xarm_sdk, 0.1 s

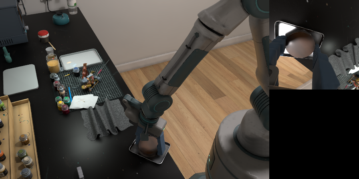R 432 153 28, 21 -2 -98, 97 -10 21, 77. Camera 244 672 760, 28 -70 -66, -93 -38 0
arm.set_servo_cartesian([432.2, 153.2, 27.8, 168.1, -0.2, 84.2])
arm.set_gripper_position(724)

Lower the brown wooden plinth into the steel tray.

arm.set_servo_cartesian([432.5, 152.5, 28.6, 168.1, -0.2, 84.2])
arm.set_gripper_position(850)
